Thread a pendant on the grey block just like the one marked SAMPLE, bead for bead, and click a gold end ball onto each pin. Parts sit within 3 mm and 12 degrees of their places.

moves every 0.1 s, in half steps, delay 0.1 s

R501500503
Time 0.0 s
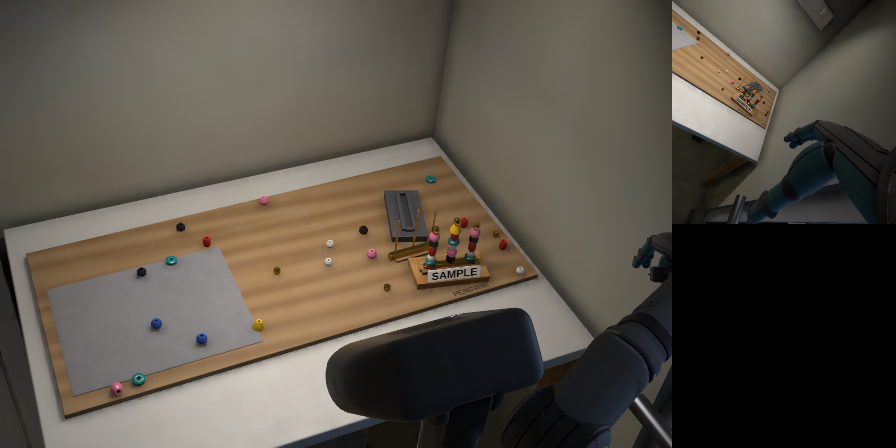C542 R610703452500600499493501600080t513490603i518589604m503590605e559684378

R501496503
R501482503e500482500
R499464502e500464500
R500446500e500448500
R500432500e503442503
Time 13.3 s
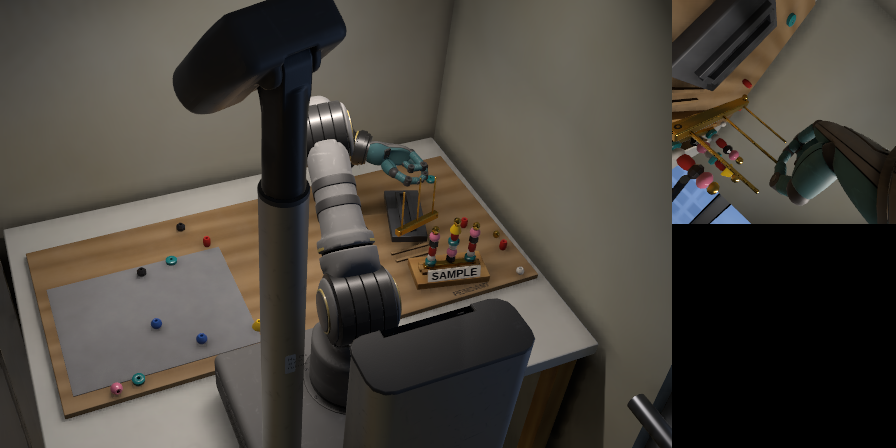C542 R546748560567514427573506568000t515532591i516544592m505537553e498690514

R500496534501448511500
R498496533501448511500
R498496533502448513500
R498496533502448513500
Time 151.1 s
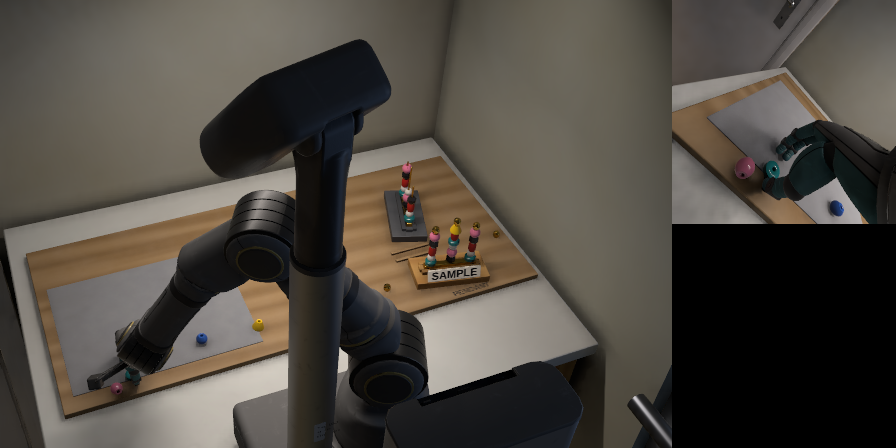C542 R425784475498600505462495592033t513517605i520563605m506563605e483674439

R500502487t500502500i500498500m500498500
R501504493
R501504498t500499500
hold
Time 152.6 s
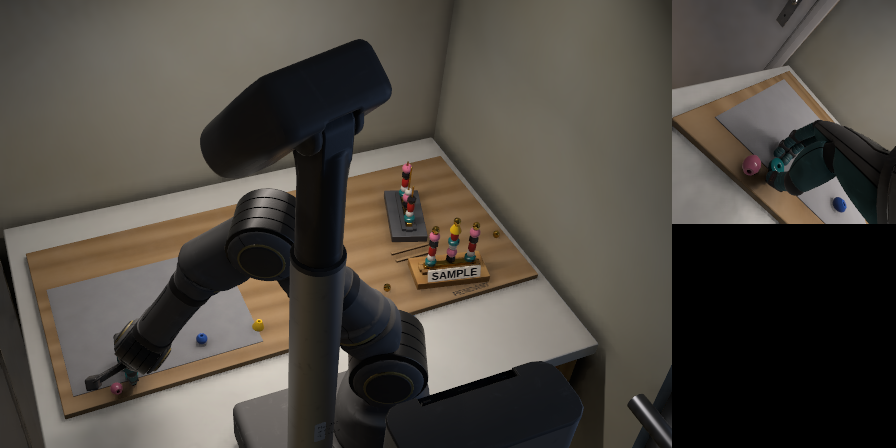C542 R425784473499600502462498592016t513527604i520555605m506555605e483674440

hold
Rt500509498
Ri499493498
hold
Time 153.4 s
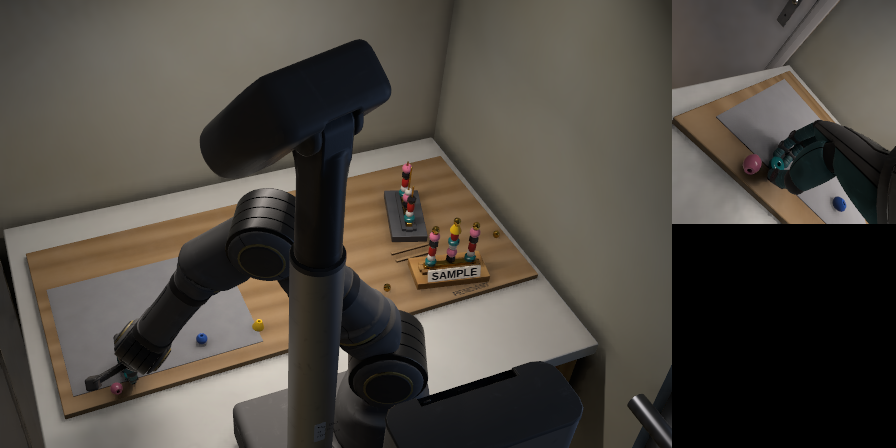C542 R425783473499600502462498592012t513528604i520554605m505551604e484673440

R503464503t500502499i499498499m501500500
Rt500501500i500499500
hold
Rt500503499
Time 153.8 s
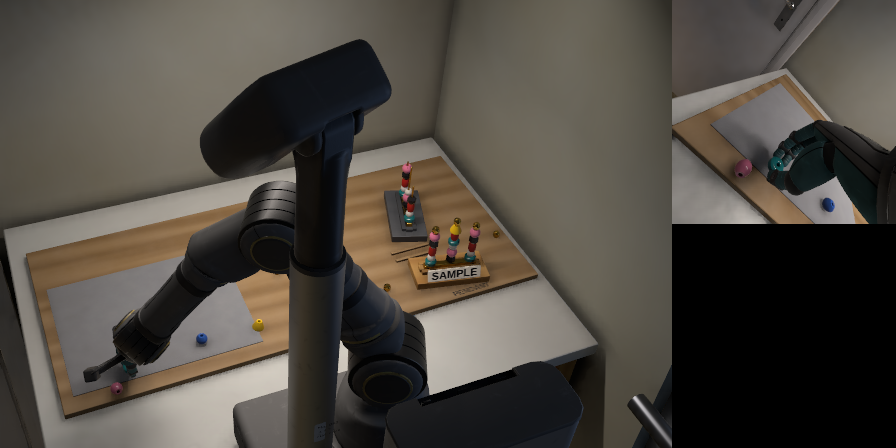C542 R425778473499600501462498592014t512526604i520554605m506552605e487671440

hold
Rm500498500
Ri499498499
R505492507
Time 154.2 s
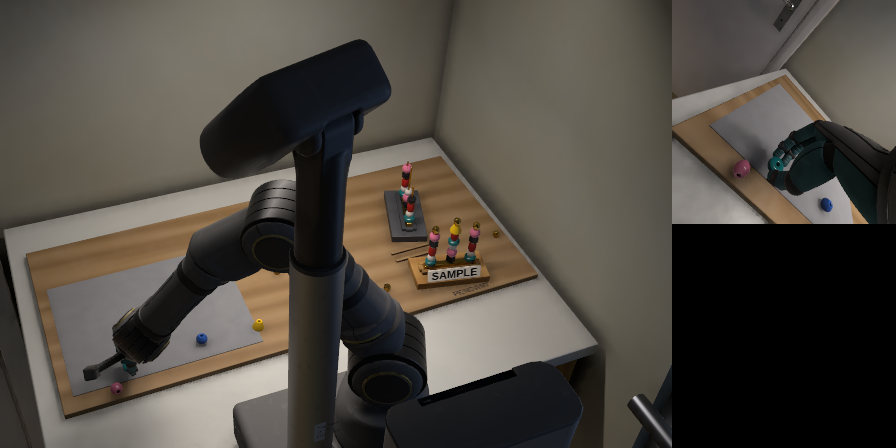C542 R425778473499600501462498592014t512527604i520554605m506552605e488671440

R512482513500504500500
R533472533500512500500
R562470557498522499500t500504499i500498500
R585470579498530499500t500505499
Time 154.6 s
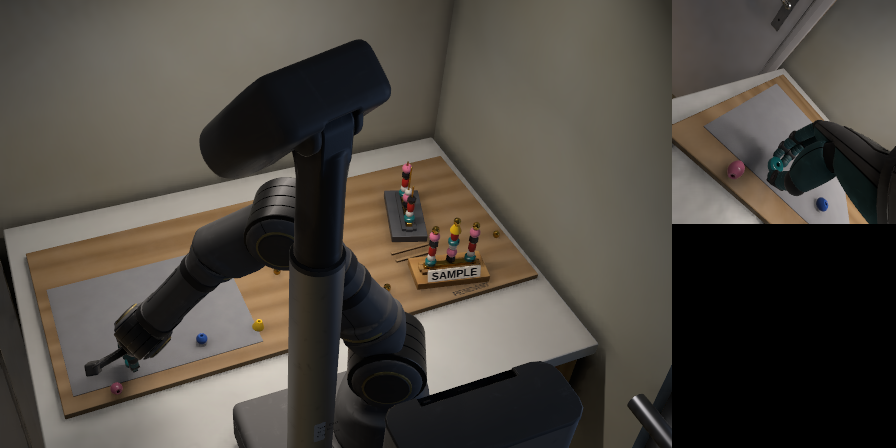C542 R428775475499600502465498594013t512526604i520553605m506552605e491669441

R602472594498536499500
R609472597500538500500i500497499
R614472601500540500500m499498499
R618472602500542500500t501503499i500498499
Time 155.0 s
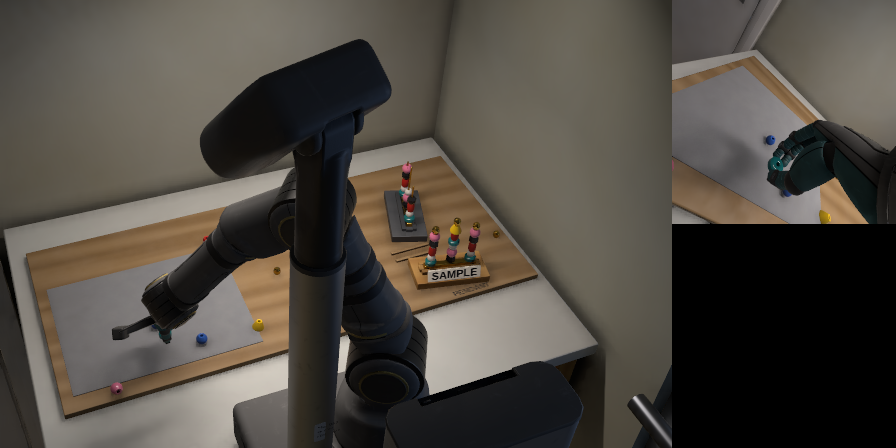C542 R443771489500600501482499598013t512527604i520553605m506552605e499665444

R619472603500542500500t501503500
R617472604500542500500t501502500
R617472604500542500500t501504499
R615470605500542500500t500504499i499498500
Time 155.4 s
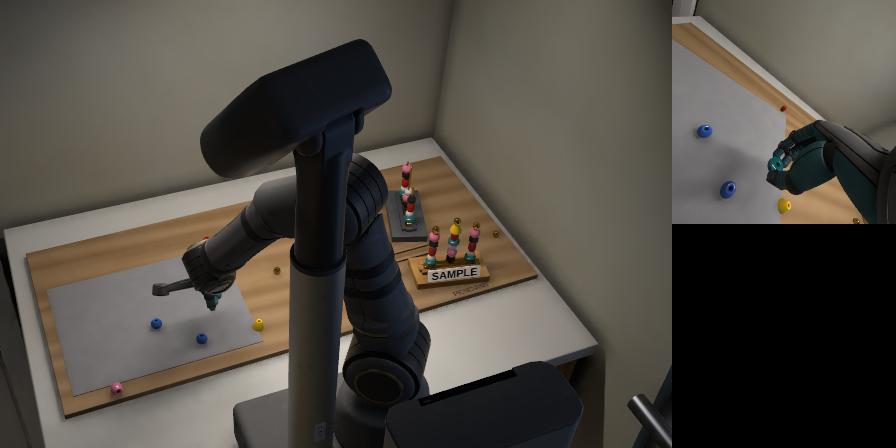C542 R460767504499600501504499600013t513526604i520553605m505551605e507663446

R617468607500542500500t500503499i499499500m501499500
R617468607500540500500t500502500
R615468605500540500500t500501500
R615470602500540500500m500499500
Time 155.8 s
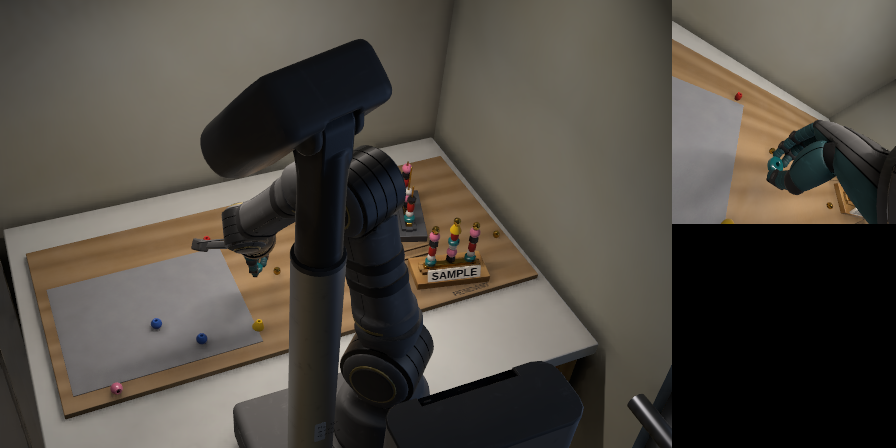C542 R478762520499600501525500597014t513526604i520554605m506552605e510662449

R614470601498542499500t500501500i500499500m499500500
R615472602498542499500
R617472604500542500500
R617472607500540500500
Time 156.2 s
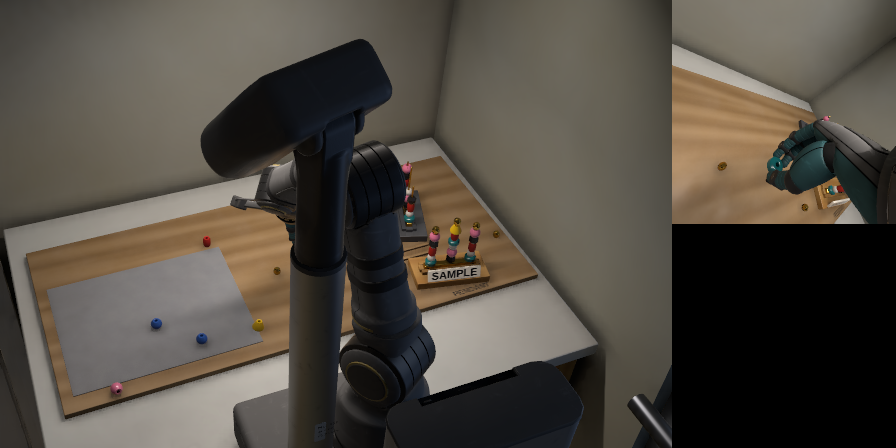C542 R495758535499600500546501589014t512526605i520554605m505552605e509664454

R617470609501540498500
R617468609501542498500t500501500m501500500
R618468608501542498500
R619470603500540500500
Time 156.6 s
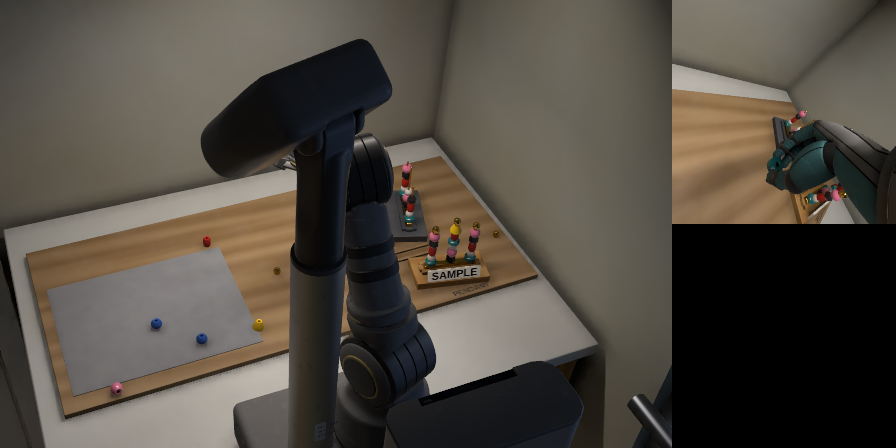C542 R513753552500600500564501577014t512526605i520554605m505552605e507668464

R619472601500540500500
R616474598500540500500
R613472595502540501500
R598478583502534501500
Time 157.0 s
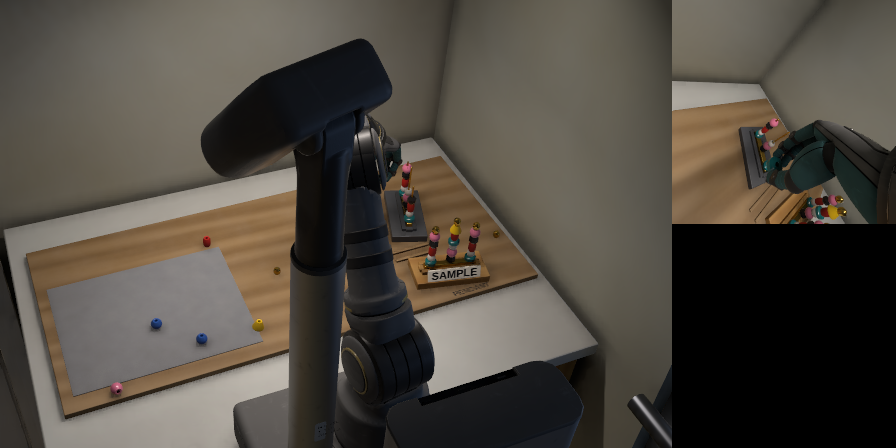C542 R531749567499600499579501561014t512526605i520554605m506552605e509675477

R578486563502526501500
R550494540501516498500
R529498522501508498500
hold
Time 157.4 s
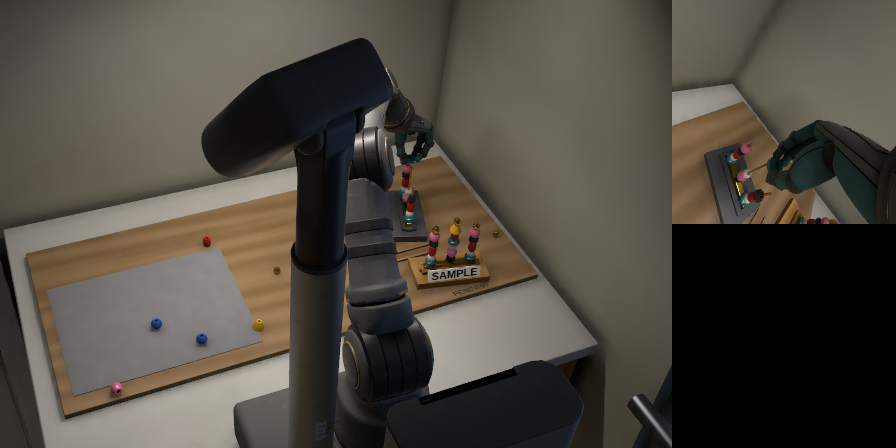C542 R542747576499600499587501550014t512526605i520554605m506552605e512682486

R505500504
hold
hold
hold
hold
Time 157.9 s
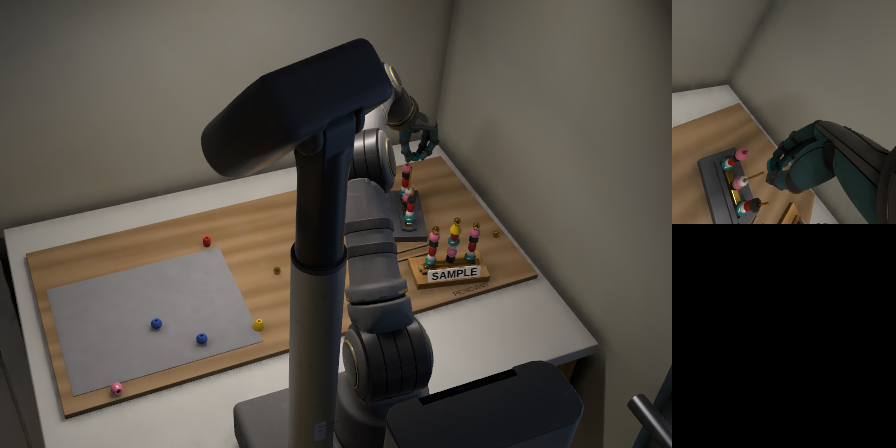C542 R543747577499600500587501549014t512526605i520554605m506552605e512682486

hold
R498500499
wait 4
R493510499
R486520498
R488526498
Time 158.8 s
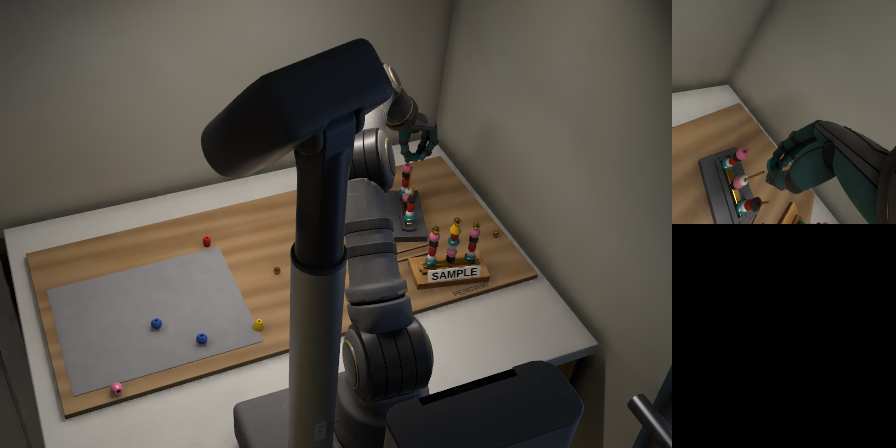C542 R543747577499600500587501549014t512526605i520554605m506552605e511683486

R497522497
R504516498
R510512498
R508512499
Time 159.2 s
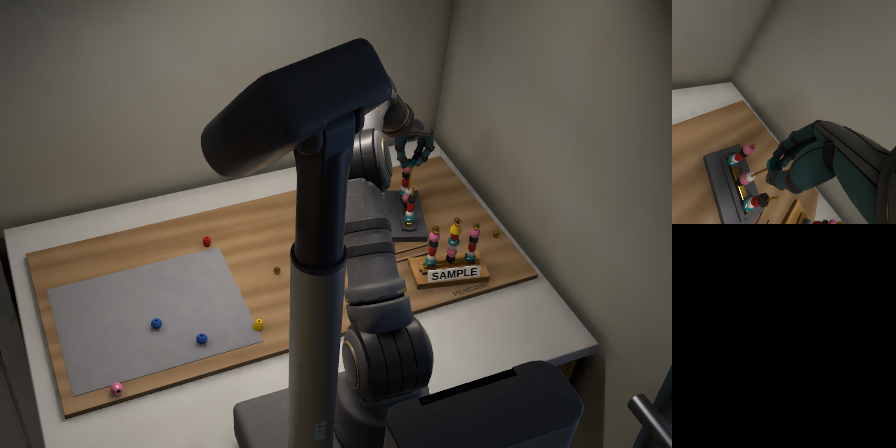C542 R542751577499600500587501549014t512526605i520554605m506552605e511683486

R506514500
R502522501
R499534502
R497548500
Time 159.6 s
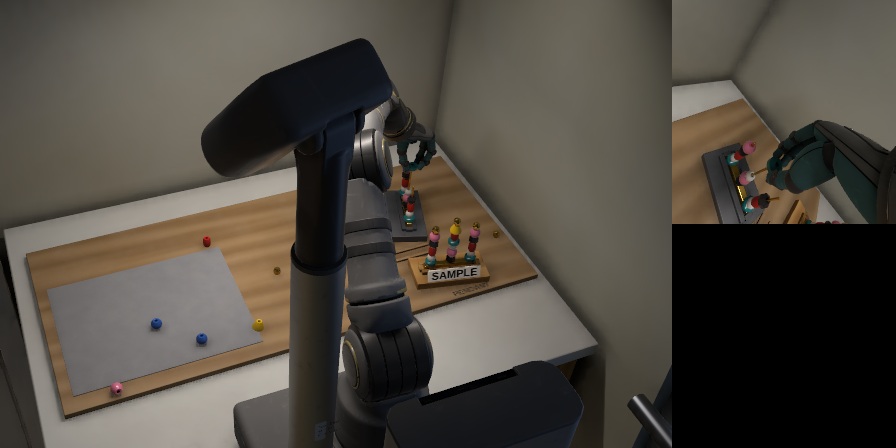C542 R543753576499600500587501549014t512526605i520554605m506552605e510684487

R497556500
R499556502
R500548500
R500532500
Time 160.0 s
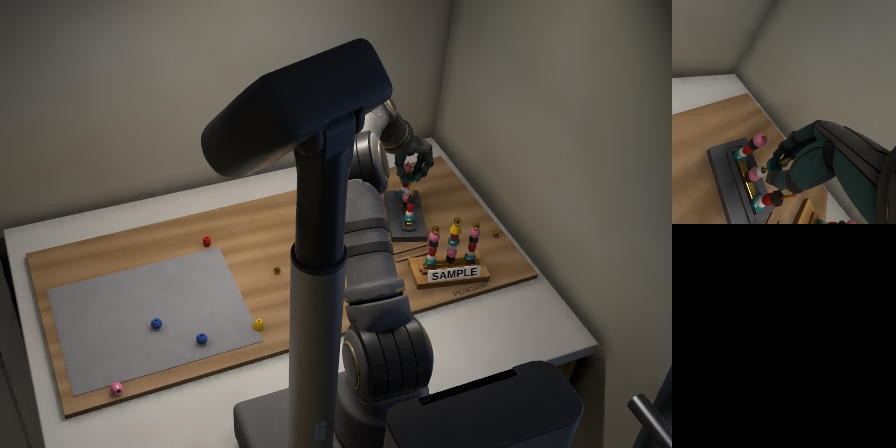C542 R542760577499600500587501549014t512526605i520554605m506552605e510686489

hold
R500506500
hold
hold
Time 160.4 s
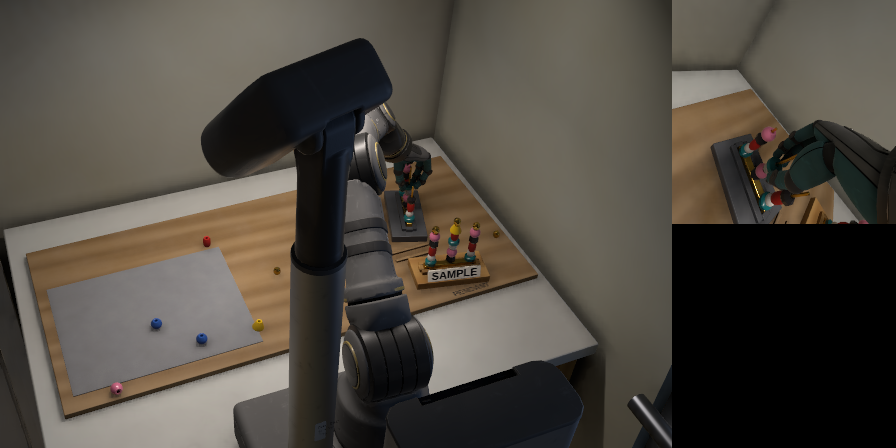C542 R542765577499600500587501549014t512526605i520554605m506552605e509688490

hold
R500498500t500501500
R500492500t499500500i500499500
R500472500t500499500i500501500m500501500
R500448500t500498500i500502500m500502500
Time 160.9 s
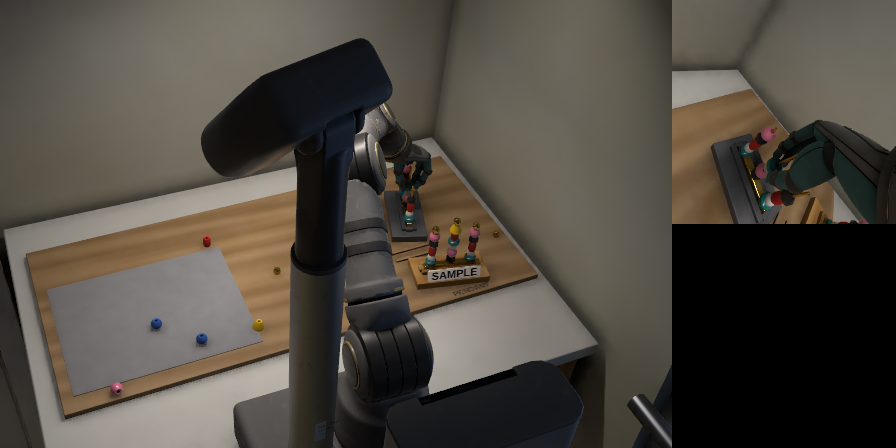C542 R542764577499600500587501549015t512525605i520554606m506552605e509687489

R502420501t500497500i500503500m500503500
R499404502t500495500i500505500m500505500
R484410497500496500500t501491500i500509500m500509500
R461430491500488500500t501491499i500508500m500509500
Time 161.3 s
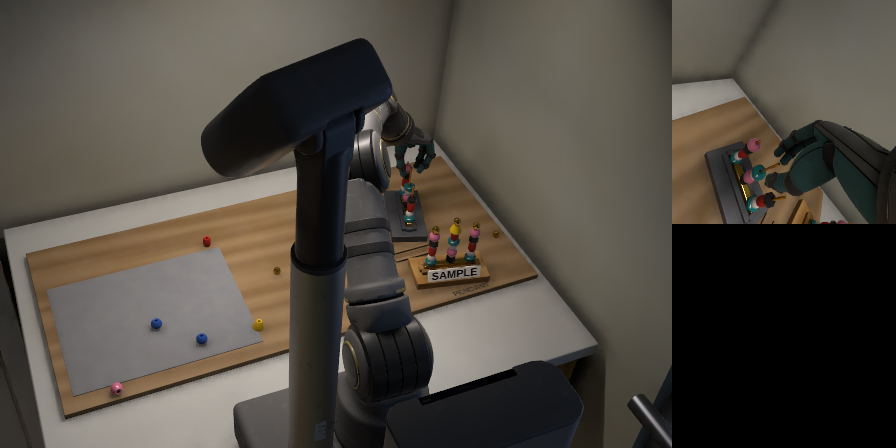C542 R542751577499600500587501549026t512520605i520559606m506558605e510683486

R423464482500476500500
R393496475500466500500t500497500
R370520468500456500500t500499500
R361534463500452500500
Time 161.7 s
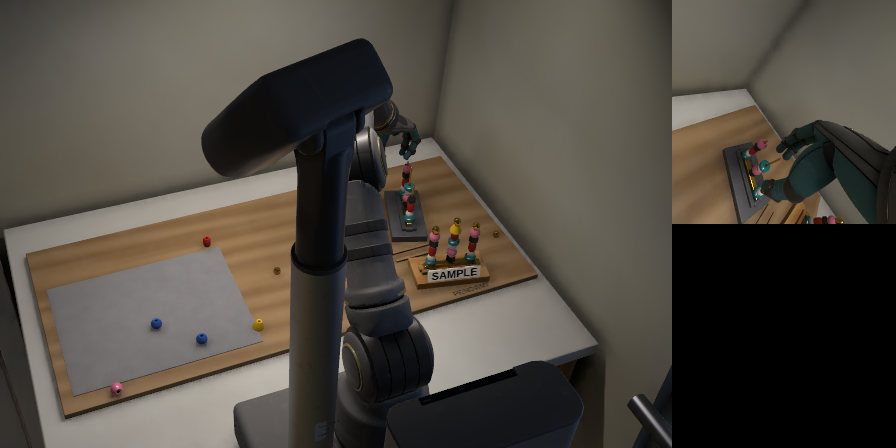C542 R528748574499600500579500562038t513514605i520565606m506564605e507678480

R358540461500450500500
R359542459499450502500
R356544460499450502500
R355546458499450502500
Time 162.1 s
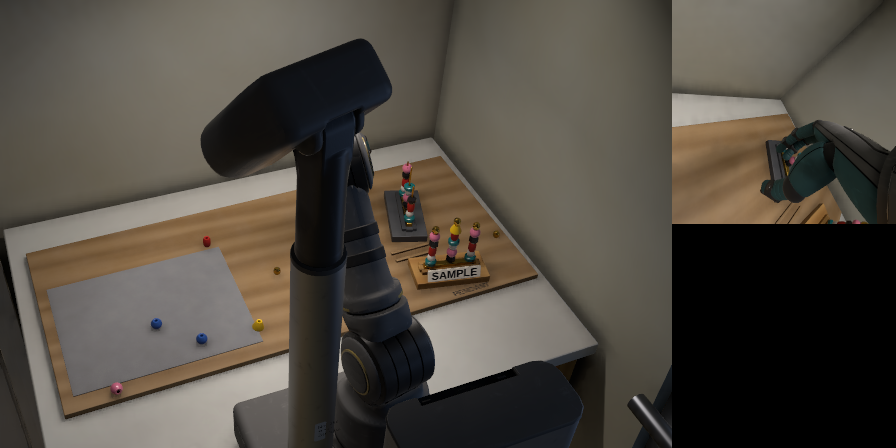C542 R509753569500600500562500578038t513514605i520565606m506564605e503675475

R353548460500450500500
R353550460500448500500
R352552461500448500500
R354550463500450500500
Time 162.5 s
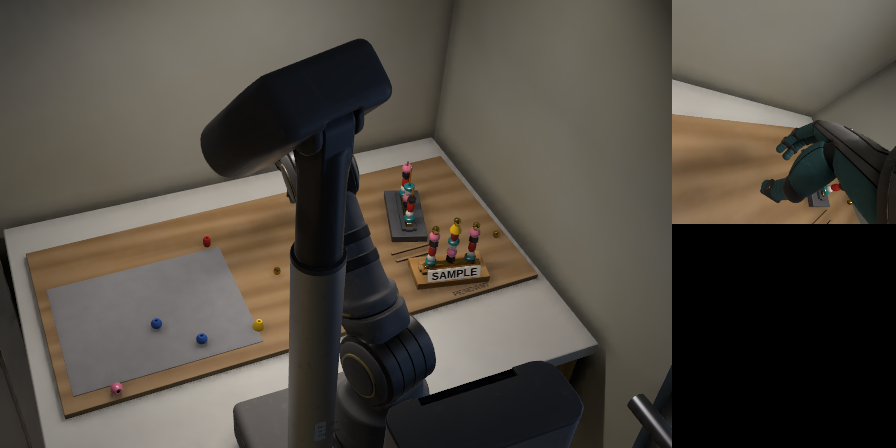C542 R484762562500600500536500593038t513514605i520565606m506564605e497676471

R352550461500450500500
R353550460499450502500
R356548462499450502500
R367546466499452502500
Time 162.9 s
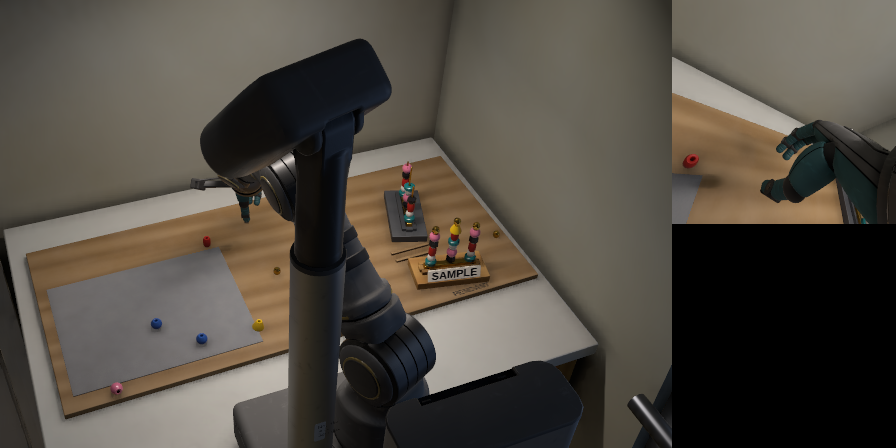C542 R462769556500600499511501599038t513514605i520565606m506564605e490679471

R394544473500462500500
R426540479502474501500
R459528489502486501500
R481514494
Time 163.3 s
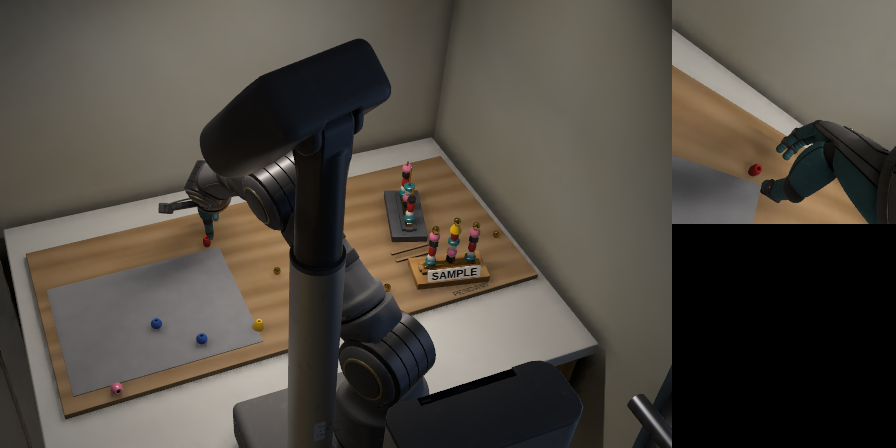C542 R447776553500600500494500600038t513514605i520565606m506564605e485684472

hold
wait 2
R502500501
R502504501t500503500i500497500m500497500
R503522500t500509500i500491500m500492500
